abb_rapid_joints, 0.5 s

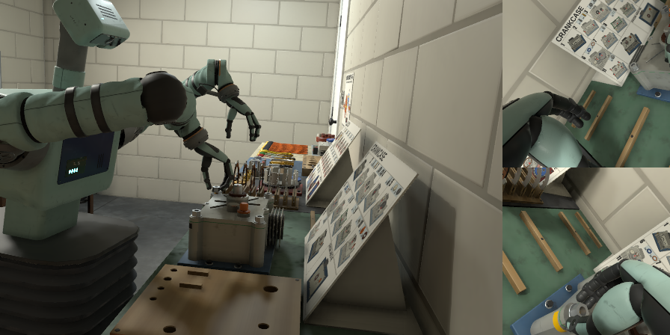R joints 116 14 -79 105 95 -99 128, 362 175 985, 0 0 -100, 92 38 0, 19, tips 12 24 105, 17 56 105, 4 56 106. L joints -32 93 71 129 125 -90 54, 365 362 1093, 1 0 -100, -98 19 -1, 66, tips 13 0 105, 20 -79 106, 5 -78 105. Torso joints 203. Camera 741 -872 1241, -26 95 -18, 96 28 6
T_ROB_R: MoveAbsJ [116.4,13.7,-78.8,105.0,95.1,-99.4,128.4], vmax, fine, tool0;
T_ROB_R: g_MoveTo 19.2;
T_ROB_R: Set_thumb [12.3,24.3,105.1];
T_ROB_R: Set_index [17.4,55.7,105.0];
T_ROB_R: Set_middle [3.9,56.5,105.9];
T_ROB_L: MoveAbsJ [-31.8,93.4,70.9,129.2,124.7,-89.6,53.6], vmax, fine, tool0;
T_ROB_L: g_MoveTo 66.1;
T_ROB_L: Set_thumb [12.8,0.0,104.7];
T_ROB_L: Set_index [19.9,-78.8,105.7];
T_ROB_L: Set_middle [5.1,-78.5,105.1];
Set_torso [203.3];

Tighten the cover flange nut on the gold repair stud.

T_ROB_R: MoveAbsJ [96.0,20.1,-64.1,102.9,96.8,-75.8,42.3], vmax, fine, tool0;
T_ROB_R: g_MoveTo 28.6;
T_ROB_R: Set_thumb [12.3,18.5,104.5];
T_ROB_R: Set_index [17.4,60.3,105.0];
T_ROB_R: Set_middle [3.8,60.4,104.6];
T_ROB_L: MoveAbsJ [-31.7,93.2,71.5,129.1,125.4,-90.3,53.7], vmax, fine, tool0;
T_ROB_L: g_MoveTo 66.2;
T_ROB_L: Set_thumb [13.0,0.5,104.8];
T_ROB_L: Set_index [19.9,-78.9,105.7];
T_ROB_L: Set_middle [5.9,-78.6,105.2];
Set_torso [200.8];
